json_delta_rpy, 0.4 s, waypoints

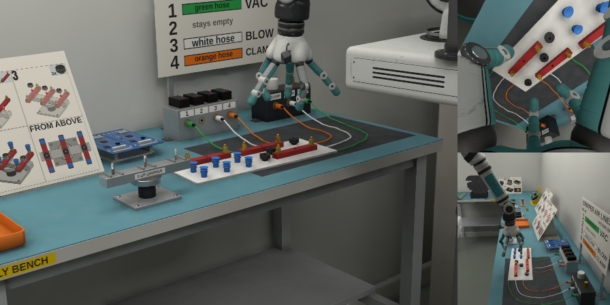R 471 47 1028, 10 0 -100, 96 -26 9, 83, tips 0 -56 147, 112 -36 129, 27 37 147, -27 37 147, -112 -36 129. Camera -722 1301 1399, 71 -64 -28, -67 -74 -3

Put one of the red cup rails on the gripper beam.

{"arm": {"position": {"x": 8.3, "y": -35.9, "z": -69.1}, "rotation": {"roll": 0.1, "pitch": 5.2, "yaw": 9.0}, "grip": 0.31, "thumb": {"thumb_x": 0.0, "thumb_y": 16.3, "thumb_z": -1.0}, "index": {"index_x": -0.1, "index_y": -0.6, "index_z": -0.2}, "middle": {"middle_x": -11.1, "middle_y": -15.6, "middle_z": -1.0}, "ring": {"ring_x": 11.2, "ring_y": -15.0, "ring_z": -0.9}, "little": {"little_x": 0.1, "little_y": -0.6, "little_z": -0.2}}}
